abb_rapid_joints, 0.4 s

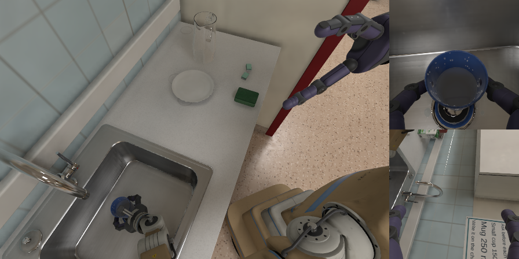R joints 130 -10 -65 70 -33 13 119, 261 275 1428, 0 99 -16, 0 16 99, 126, tips 0 -74 146, 0 74 147. L joints 48 98 -94 100 -1 -32 -150, 327 715 831, 56 50 -66, 67 -74 0, 63, tips 0 43 146, 0 -37 146. Torso joints 469. Camera 125 495 1636, 46 -17 -87, -37 -93 -1
T_ROB_R: MoveAbsJ [130.5,-9.9,-64.5,69.6,-33.1,12.8,118.5], vmax, fine, tool0;
T_ROB_R: g_MoveTo 126.1;
T_ROB_R: Set_thumb [0.0,-74.5,146.1];
T_ROB_R: Set_index [0.0,73.7,146.7];
T_ROB_L: MoveAbsJ [47.6,98.3,-94.1,99.9,-1.1,-32.0,-150.3], vmax, fine, tool0;
T_ROB_L: g_MoveTo 63.1;
T_ROB_L: Set_thumb [0.0,43.0,145.9];
T_ROB_L: Set_index [0.0,-36.6,146.2];
Set_torso [468.9];

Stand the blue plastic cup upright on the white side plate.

T_ROB_R: Set_thumb [0.0,-74.4,146.1];
T_ROB_R: Set_index [0.0,73.6,146.8];
T_ROB_L: MoveAbsJ [50.0,102.4,-88.7,105.4,-9.2,-33.3,-148.7], vmax, fine, tool0;
T_ROB_L: g_MoveTo 48.2;
T_ROB_L: Set_thumb [0.0,27.9,144.0];
T_ROB_L: Set_index [0.0,-15.8,142.2];
